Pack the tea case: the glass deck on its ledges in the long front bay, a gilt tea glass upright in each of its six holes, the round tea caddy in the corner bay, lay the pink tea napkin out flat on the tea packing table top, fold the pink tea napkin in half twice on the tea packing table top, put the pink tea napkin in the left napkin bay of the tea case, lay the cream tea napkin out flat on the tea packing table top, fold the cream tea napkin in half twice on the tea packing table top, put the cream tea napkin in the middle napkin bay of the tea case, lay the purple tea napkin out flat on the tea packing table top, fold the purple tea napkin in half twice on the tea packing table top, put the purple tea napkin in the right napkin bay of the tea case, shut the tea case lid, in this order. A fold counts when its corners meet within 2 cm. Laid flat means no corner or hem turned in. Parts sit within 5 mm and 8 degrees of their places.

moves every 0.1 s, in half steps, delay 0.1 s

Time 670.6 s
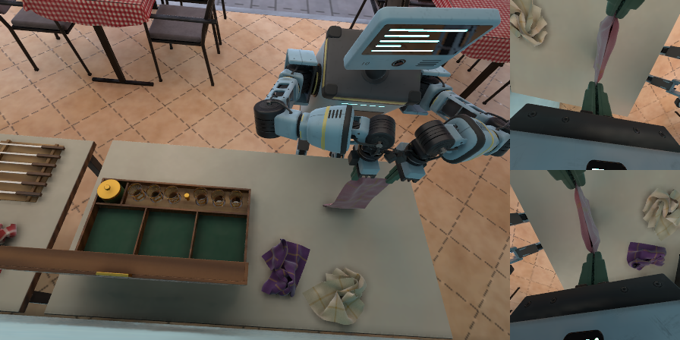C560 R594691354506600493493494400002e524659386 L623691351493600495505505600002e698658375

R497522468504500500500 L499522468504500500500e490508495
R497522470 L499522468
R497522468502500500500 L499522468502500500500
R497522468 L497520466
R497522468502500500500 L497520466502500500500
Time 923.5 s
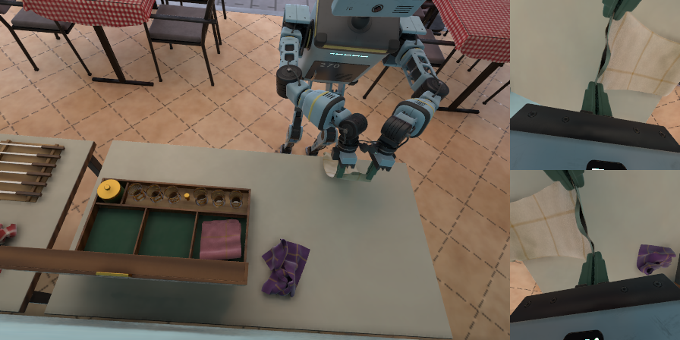C560 R595720372505594465494466406002e546679450 L623720371491594468505533594003e682679442

R499484488490500499500 L499482488490500501500
R499486486490500499500e492488503 L499486486490500501500
R499490486490500501500 L499490486490500501500
R499494486490500501500 L499494484490500501500
R499498484492500501500 L499500484490500501500
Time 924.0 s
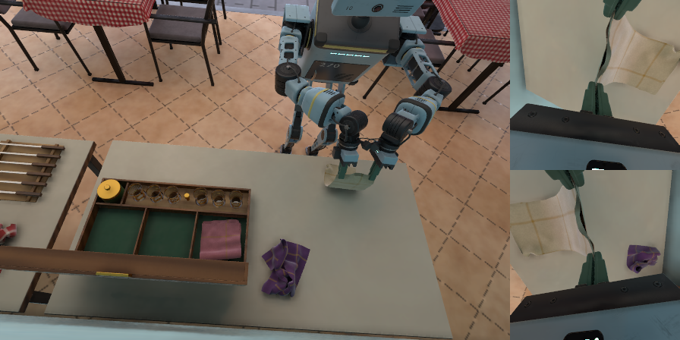C560 R595717368505590456495456410002e544677451 L623716367490590458505542591003e684678442

R499500484492500501500 L497502486492500501500
R499502488494500501500 L499502490494500501500
R499502494496500500500 L499502494
R500500498 L500500496
hold
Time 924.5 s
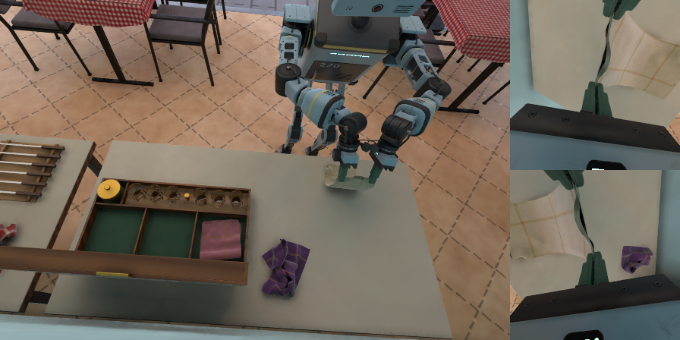C560 R594717365504588452495452412002e544678451 L623716364490588454505546589003e684679442

hold
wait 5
R500504500 L500506500
R502508502502500500500 L500510502502500500500
R502518504504500500500 L502518502504500500500
R504524506506500499500 L504524504506500499500
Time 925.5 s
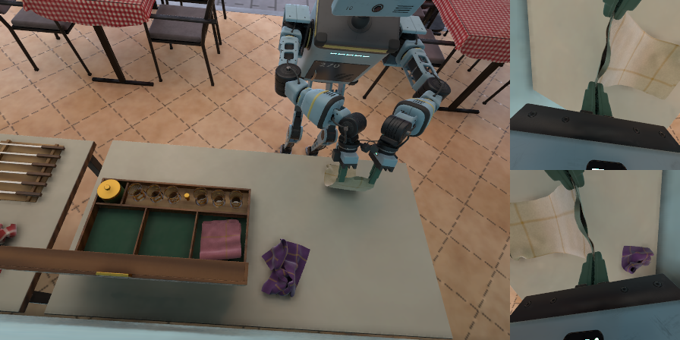C560 R595718366504588453495453412002e545679451 L623717364490589455505545589003e683680442

R503530508508500499500 L505530508508500499500
R503530512508500499500 L505532512508500499500e504508500
R504528518506500499500 L503530514506500499500
R504528522 L504526518
R504526526 L504526524
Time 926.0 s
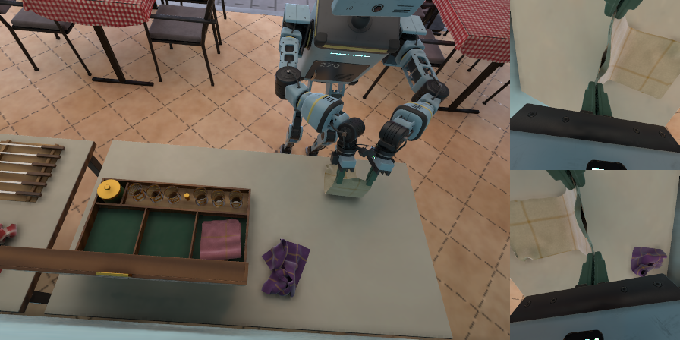C560 R595725369505591458494458409002e545682451 L624725366490591460505540591003e684682442

R504522526 L504522526502500500500
R502522528502500500500 L504522528
R500524528 L504522526
R502524528502500500500 L502524526
R502524528 L502524528502500500500
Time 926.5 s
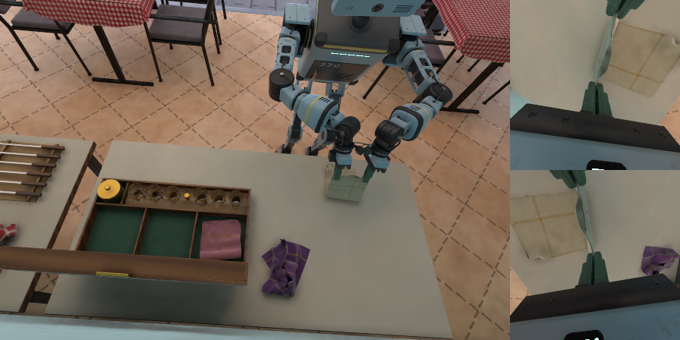C560 R596732377505591459494459409002e538686452 L625732374491592461505539592003e692686443

R502524528502500500500 L502524528
R502526528 L502524528
R504524528502500500500e488506503 L503526530502500500500
R504522528e488504503 L505526530
R504522528 L504524528
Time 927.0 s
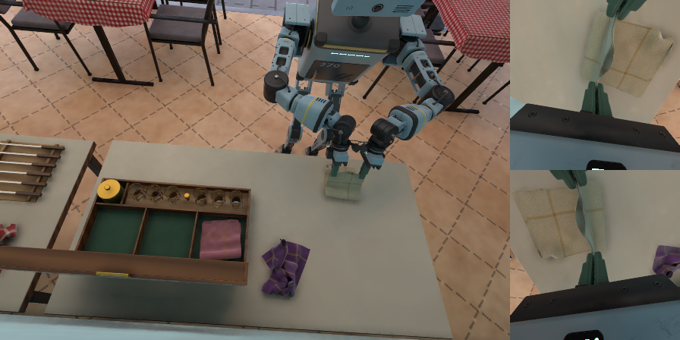C560 R597739384505592460494460408002e534689453 L625739382491592462505538592003e697690444

R505524530502500500500 L502524528502500500500e516508505
R504522528 L502522526e512504503
R502522528 L502524528
R502524528502500500500 L504524528
R502524528 L504522528502500500500
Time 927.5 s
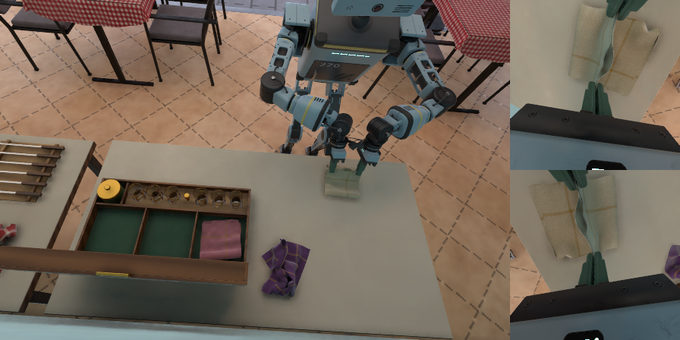C560 R598745392505592461494461408002e530692454 L626745390491592463505537593003e701693445

R504524528 L502522528
R504522528 L502522528
R502522528 L504522526
R502522528 L504524526
R502518526 L502522526
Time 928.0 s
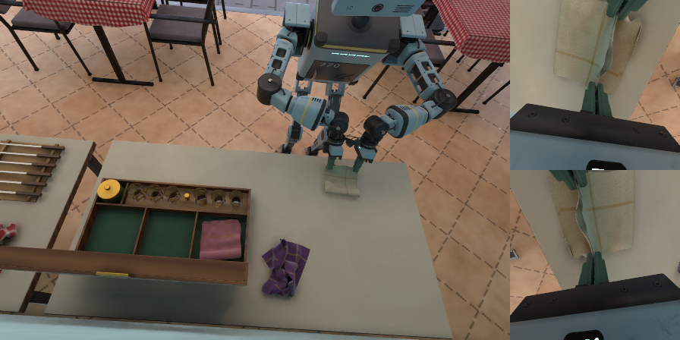C560 R599752400505592462494462408002e528696456 L627751397491593464505537593003e704696446

R502516522 L500518524
R501512514 L501510516
R501508508 L501506510
R500504504
L500502502
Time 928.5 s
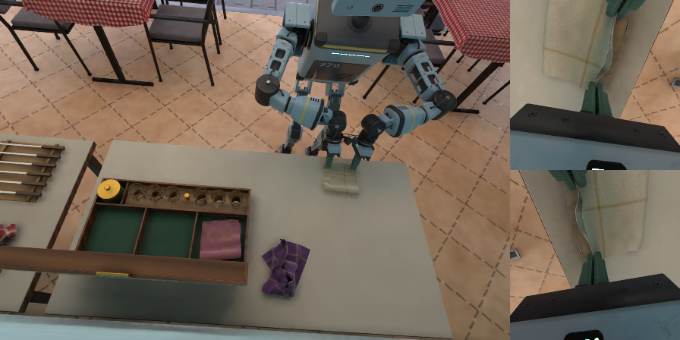C560 R599755404505592461494462408002e527697456 L627754402491593464505537593003e705698447

hold
hold
R500494496 L500496496
R499490492 L499492492
R501482484 L499484484
R502476478 L500476478
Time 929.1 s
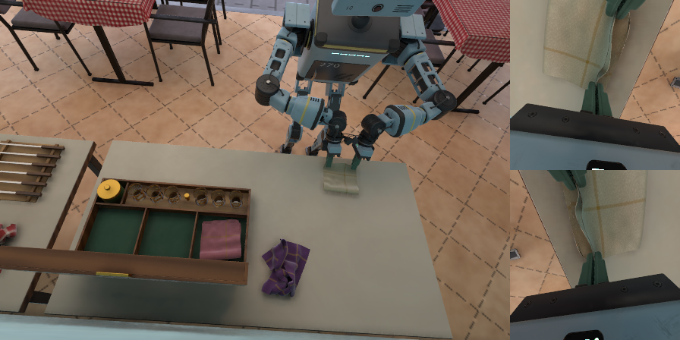C560 R599754403505592462494462408002e527696456 L627754401491593464505537593003e705697446

R502470472 L500468472
R501466468e513476491 L499464470e492474495
R501464462e517474491 L499464468
R501466460 L499466466
R501468460 L499468464
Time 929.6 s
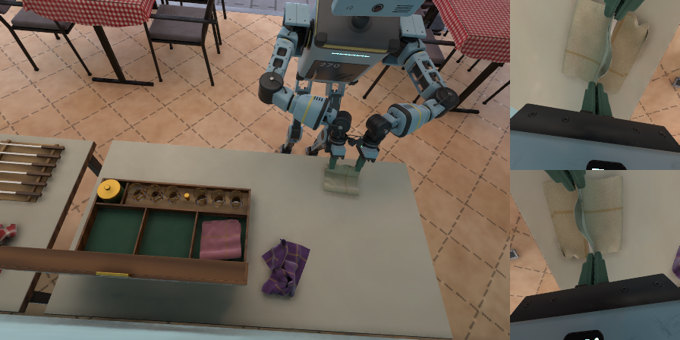C560 R599745394505592462494462408002e532691454 L627745393491593464505537593003e702692445

R499470460 L501466460
R499470460 L501468462
R499470460498500500500 L501470464498500500500
R499474464 L501472468
R501476470 L502478472
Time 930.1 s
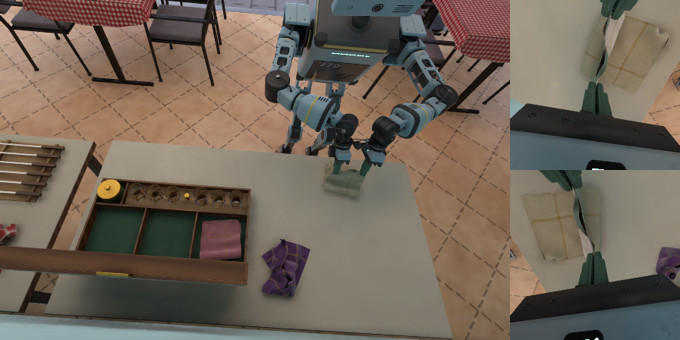C560 R599737383505592462494462408002e538687452 L627736382491593463505537593003e698688444

R500482478 L500486482
R501490486 L501490490
R500500496 L500498498
R500506504 L500506504
R499516514 L501514512
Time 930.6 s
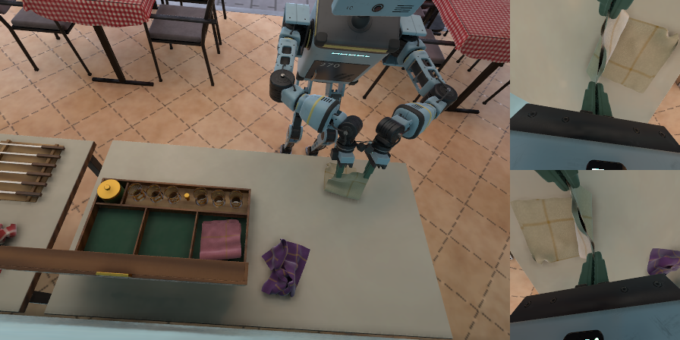C560 R600734379505592461494461408002e540686451 L628733379491593463505537593003e697687443

R502520520498500500500 L502520518498500500500
R502524524 L502526522
R502528526e482508506 L502528526498500500500
R500530528498500500500 L502528526
R498528528 L502528526498500500500
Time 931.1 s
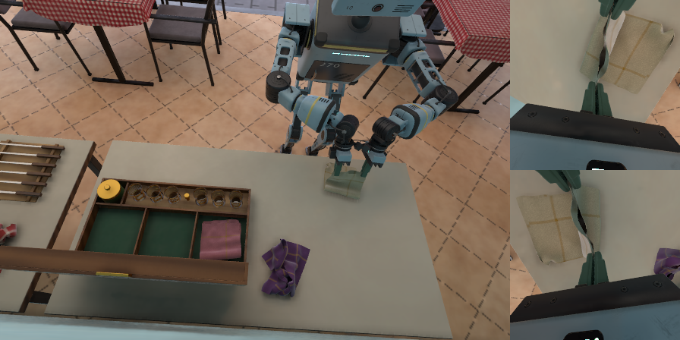C560 R600739385505592460494460408002e536689452 L628739384491592462505539592003e700690444

R500528528 L502530526e516510505
R502530528498500500500 L500530528498500500500e514508505
R502530528 L502526528
R502528528498500500500 L503526530498500500500
R501528530496500500500 L503530530498500500500
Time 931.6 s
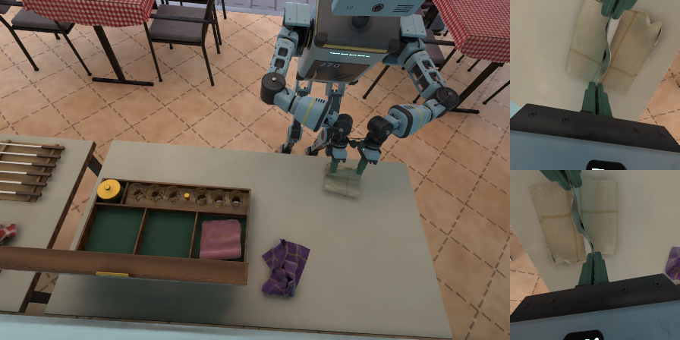C560 R600748393505591458494458409002e531694454 L629747392491591460505541591003e705694446

R503526530 L501528530496500500500
R502524528498500500500 L500524528
R502518524498500500500 L502520524
R501512516498500500500 L503512516498500500500
R501510510 L501508510
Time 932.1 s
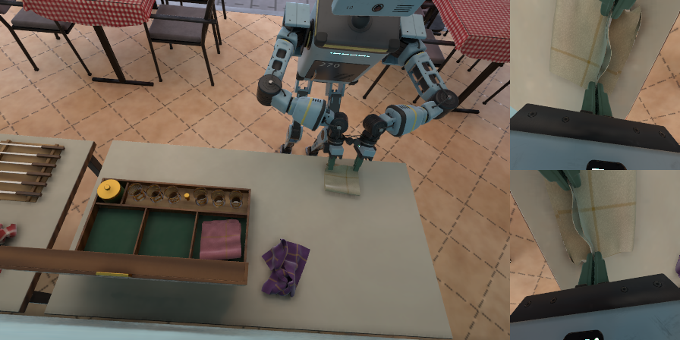C560 R601754400505589456494456410002e528697456 L629754400491590458505543590003e708698447

hold
L500502502
hold
hold
R500500502
L500500502
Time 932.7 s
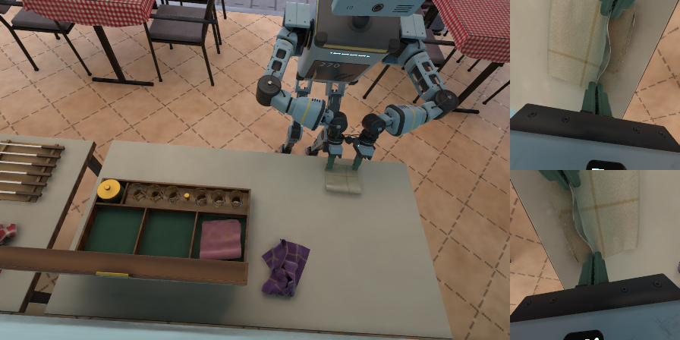C560 R601755401505589455494456411002e528697456 L629755401490590457505543590003e708698448

R500500502 L500500504
R500500504 L499500508
R500500504 L499500508
R500500504 L501502508
L501502506
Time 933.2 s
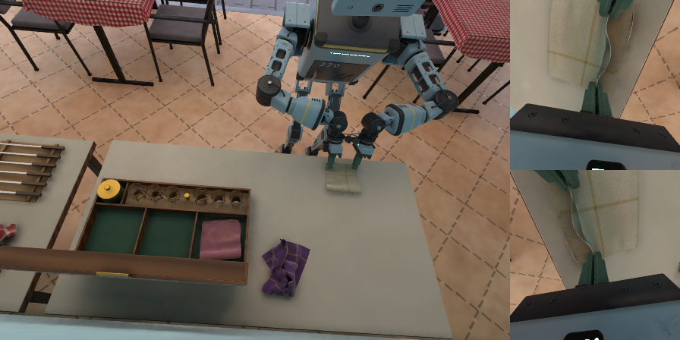C560 R601755402505589455494456411002e528698456 L629755402490590457505543590003e708698448

L500500504
hold
hold
R502498498 L500498498
R502494496 L499492494
R499486490 L499484490502500500500
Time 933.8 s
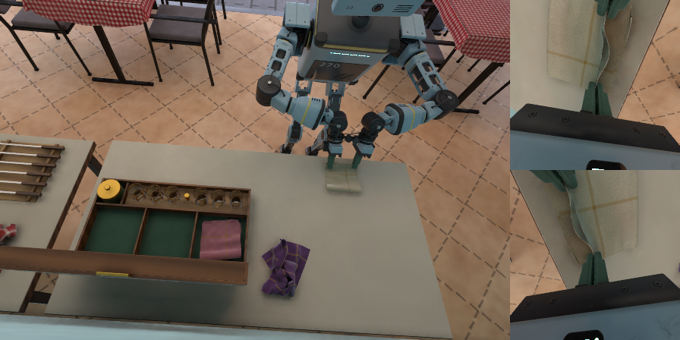C560 R601755402505589455494456411002e528697456 L629754403490590457505543590003e708698448

R499478484502500500500 L499478486
R498474480 L498474480502500500500
R498470478502500500500 L500472478
R498470476502500500500 L498470478502500500500
R498470476502500500500e509476493 L498470478
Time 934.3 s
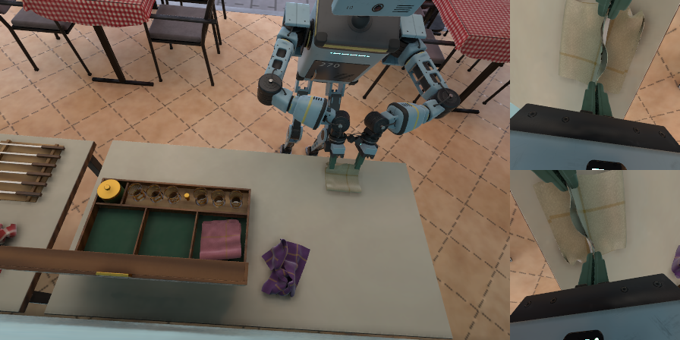C560 R601748397505590457494457410002e530694455 L629748398491591459505542591003e707695446

R500470476502500500500 L498470476502502500500e492476495
R500470476 L500472476
R500472476 L498472476
R498470476 L498472474
R498470476 L498470474
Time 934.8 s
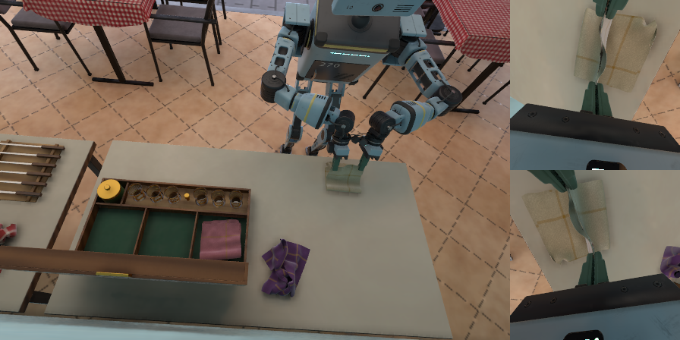C560 R600740390505591458494458409002e533688453 L628740391490591460505540591003e704689445

R498474474 L498470474
R498472474 L500470474
R498472474 L500472476
R498472474 L498472476
R498472476 L498472474
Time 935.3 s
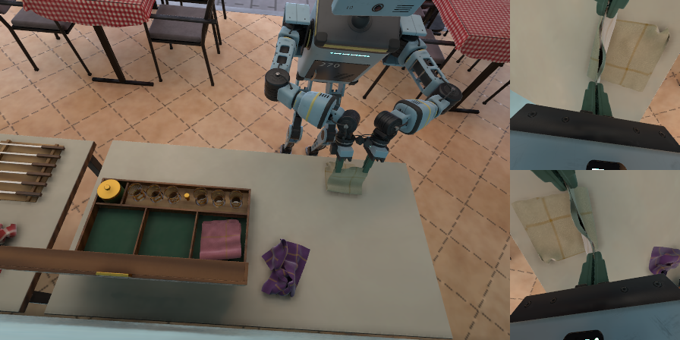C560 R600733384505591458494458409002e536686452 L628733385490591460505540591003e701686444

R498472476 L498472472
R498474474 L498474472
R498474474 L498472472
R496474474 L498472472
R498472474 L498474472
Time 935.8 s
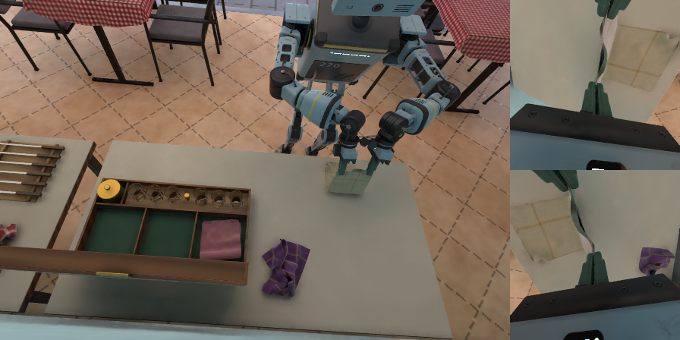C560 R599725376505591458494458409002e541681451 L628724377490591460505541591003e695682443

R498474474 L498476474
R498478474 L500476476
R500482478 L498480480
R501486484 L499488486
R499490492 L499492492
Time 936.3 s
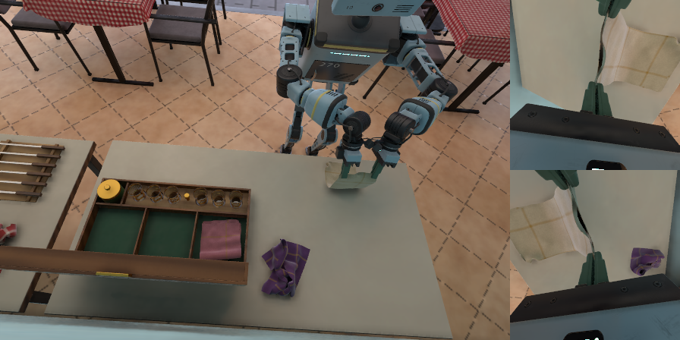C560 R599719370505591458494458409002e547678450 L627718370490591460506540591003e690679442

R500496496
L500498498
hold
hold
R500502502 L500504502
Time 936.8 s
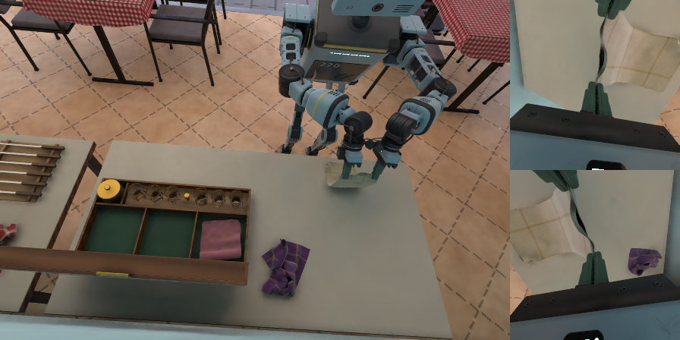C560 R599718369505591458494458409002e548678450 L627717369490591460505541591003e689679442

R500506504 L501508506
R501514508 L501516510
R501520512 L501522514
R499526516 L502526518e516506501
R500530520e480508502 L502528522
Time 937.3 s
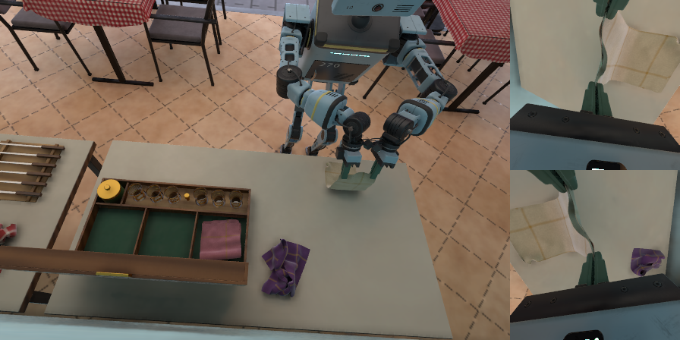C560 R599722372505591458494458409002e545681451 L627722373490591460505541591003e693681443

R500530524 L502526524
R502526524 L500526526
R502526524 L500524528
R500524524 L502524528502500500500
R502524528502500500500 L504524528
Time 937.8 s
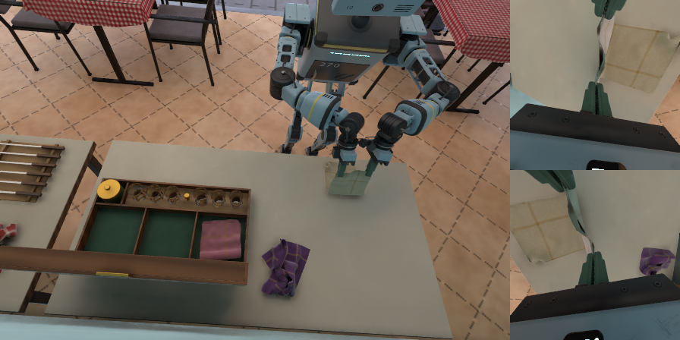C560 R599729378505590458494458409002e540683451 L627728379490591460505541591003e697684443

R502524528 L504524528
R502524526 L501524530
R500524524 L500524528
R500524526 L502524528
R502524526 L502522528
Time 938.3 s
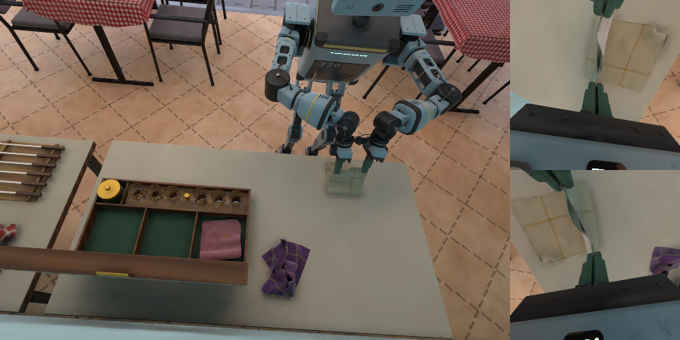C560 R600736385505591458494459409002e536687452 L628735387490591460505540591003e702687444

R502526528 L502522528
R500526528 L500524528
R502524528 L500526526
R502524526 L500526524e510506503
R502524526e490506503 L502526526
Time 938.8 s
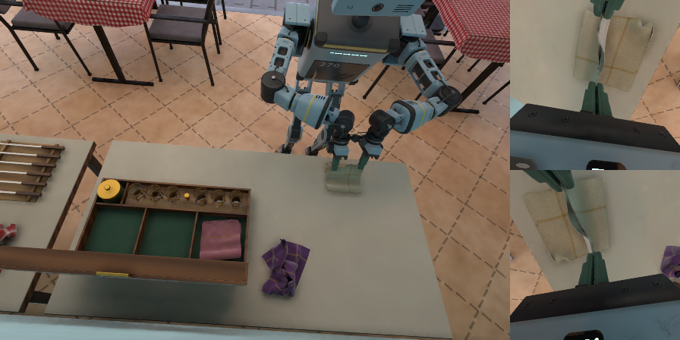C560 R600743393505591458494459409002e531691454 L628742395490591460505540591003e705691446

R502524524 L502524526
R502524524498500500500 L502528526498500500500
R502528526 L500528524
R502528526498500500500 L500528524498500500500
R502526524496500500500 L502528524498500500500
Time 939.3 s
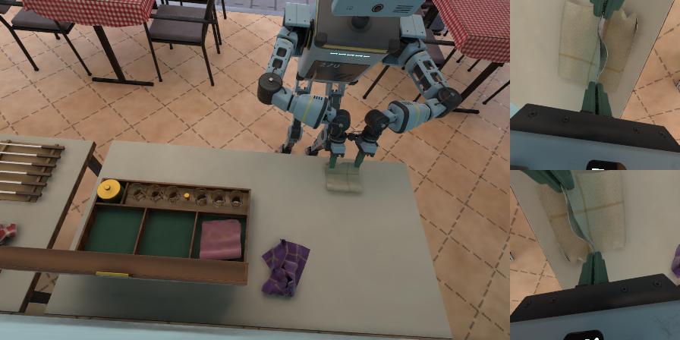C560 R601750400505590457494457410002e529694455 L629750402490591459505542591003e708695447

R502524522 L502524522498500500500
R502520518498500500500 L500520518498500500500
R499514512 L497514514
R499510508 L499508508
L500504504
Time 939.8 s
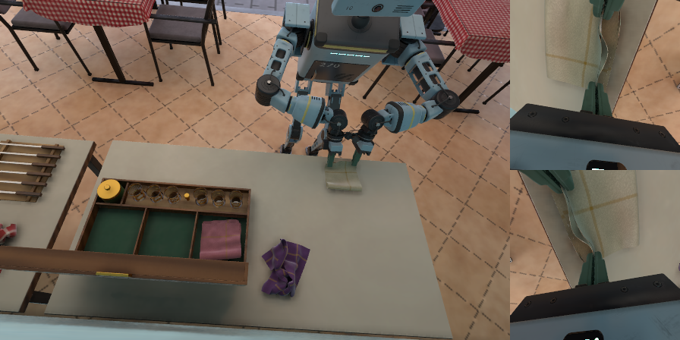C560 R601755404505589455494456411002e527697456 L629754406490590458505543590003e709698448

hold
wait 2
R500500500500500500514 L500500500498500500510
R500500500500500500510
L500502500500500500500
hold
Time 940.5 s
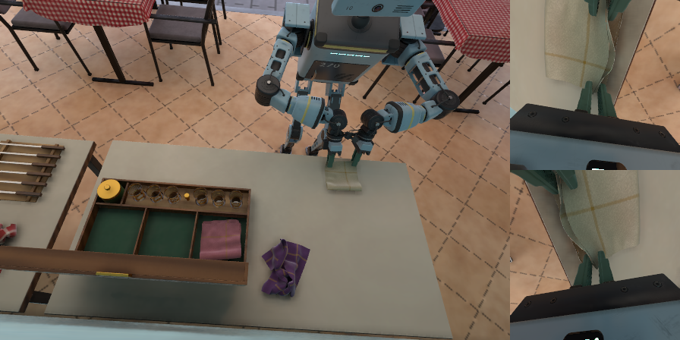C560 R601755405505589455494456411012e527697456 L629755407490590457505544590013e709698448

R500500500498500500512 L500500500500500500512
hold
R500500500500500500500
hold
R500500500500500500512 L500500498500500500512
